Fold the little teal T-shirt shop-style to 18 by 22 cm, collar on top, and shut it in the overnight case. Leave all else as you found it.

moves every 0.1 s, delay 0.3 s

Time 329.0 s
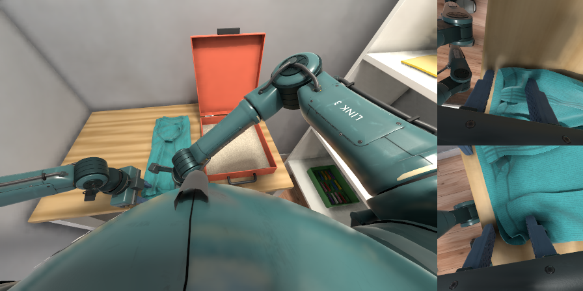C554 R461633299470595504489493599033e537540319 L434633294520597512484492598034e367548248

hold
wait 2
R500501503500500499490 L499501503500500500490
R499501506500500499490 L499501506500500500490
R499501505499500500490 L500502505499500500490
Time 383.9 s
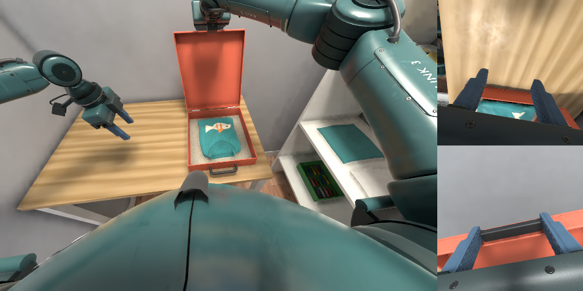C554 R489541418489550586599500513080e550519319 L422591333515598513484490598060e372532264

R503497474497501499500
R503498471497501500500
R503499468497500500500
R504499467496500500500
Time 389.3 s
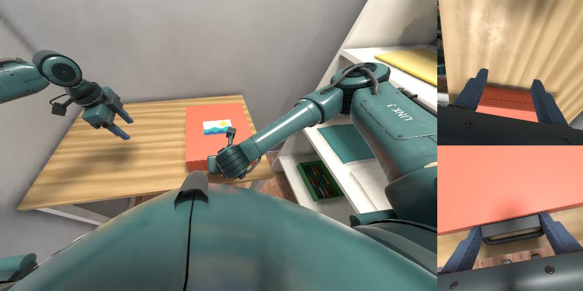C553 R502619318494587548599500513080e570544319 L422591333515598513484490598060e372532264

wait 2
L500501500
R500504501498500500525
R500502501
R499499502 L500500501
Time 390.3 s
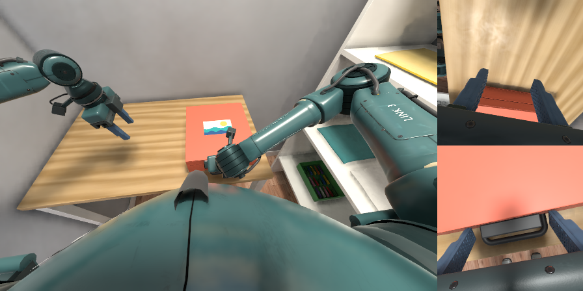C554 R502619318494588547599500513105e570544319 L422591333515598512484491598060e372532264

hold
hold
R500495497
R501489493
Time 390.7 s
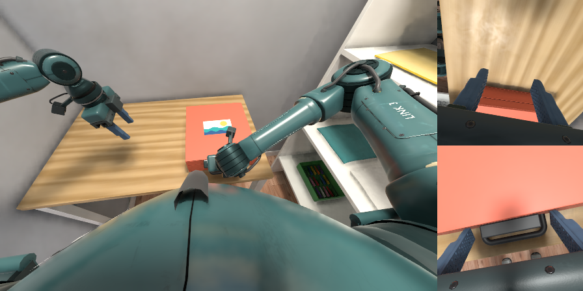C554 R502618318494588547599500513105e569542319 L422591333515598512484491598060e372532264

R501485490
R501484492
R500483494
R501482496
R503478499497500499500
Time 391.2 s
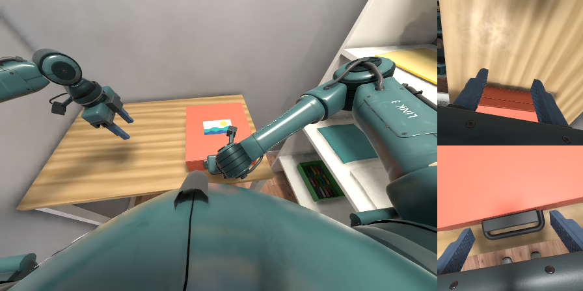C554 R503613314494588547599500513105e569540319 L422591333515598512484491598060e372532264

R507475501494500499500e515480496
R513473502493500499500e523477493
R518472503493500499500e530477490
R519473504492500499500
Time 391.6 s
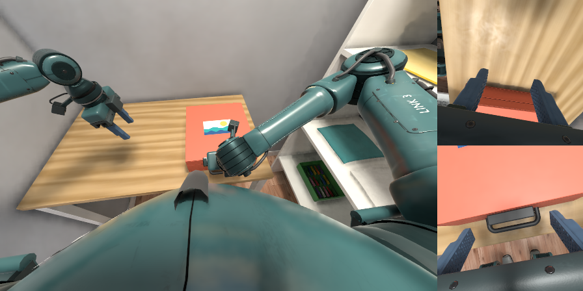C554 R504605314494589545599500513105e573534319 L422591333515598512484491598060e373532264

R520474505492500499500
R520478506494500499500
R521480506495500500500
R522482508495500499500
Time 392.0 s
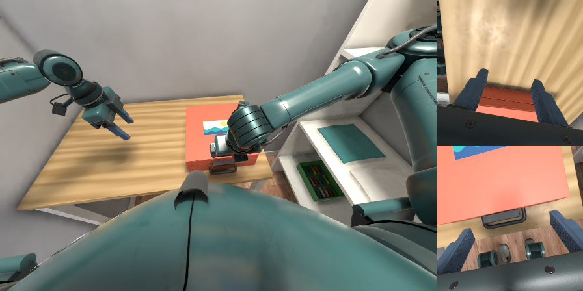C554 R511594315495594535599500513105e585526314 L422591333515598512484491598060e372532264

R523482509495500499500
R525484510496500499500
R527484511496500499500
R529486512496500499500
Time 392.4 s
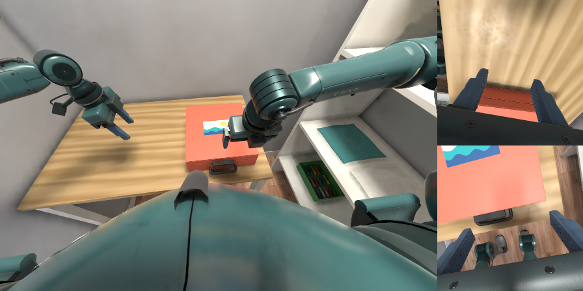C554 R520586318496596528599500513105e597523307 L422591333515598512484491598060e372532264

R530487513495500499500e524497478
R531489514495501499500
R530492514496501500500
R520496509498500500500
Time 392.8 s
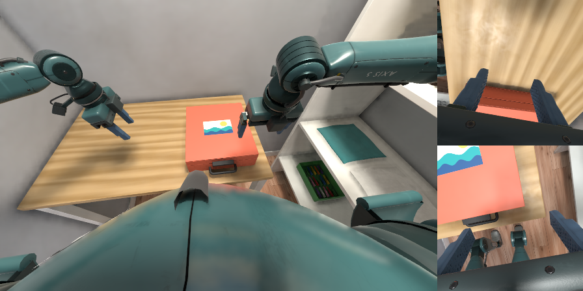C554 R533579323497598521599500513105e608523298 L422591333515598512484491598060e372532264

hold
hold
hold
R500500500
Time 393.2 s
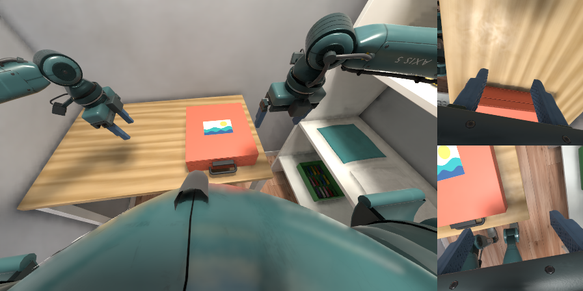C554 R541577327497599517599501513105e613524293 L422591333515598512484491598060e372532264

hold
hold
hold
hold
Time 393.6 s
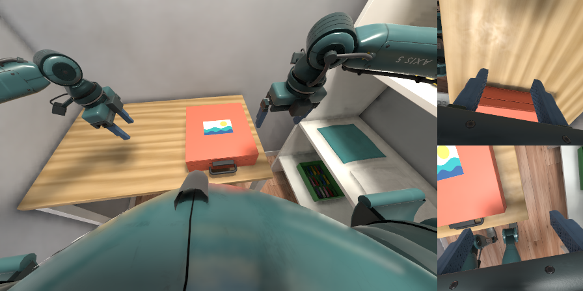C554 R541577327498598517599500513105e613524293 L422591333515598512484491598060e372532264

hold
hold
hold
hold
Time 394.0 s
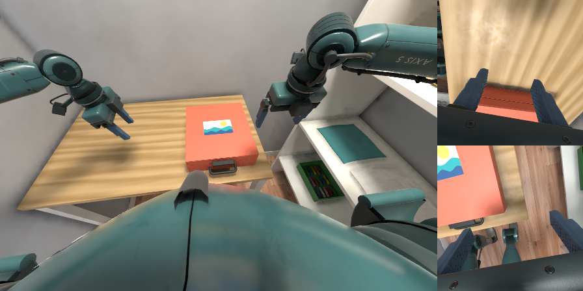C554 R541577327498598517599500513105e613524293 L422591333515598512484491598060e372532264

hold
hold
hold
hold
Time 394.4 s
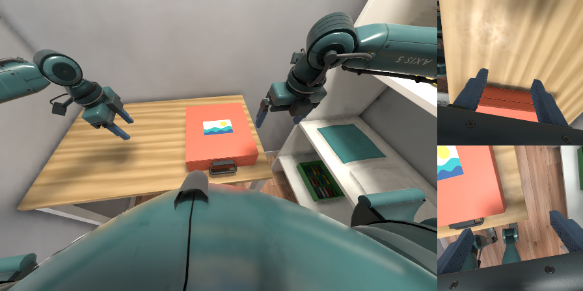C554 R541577327498598517599500513105e613524293 L422591333515598512484491598060e372532264

done
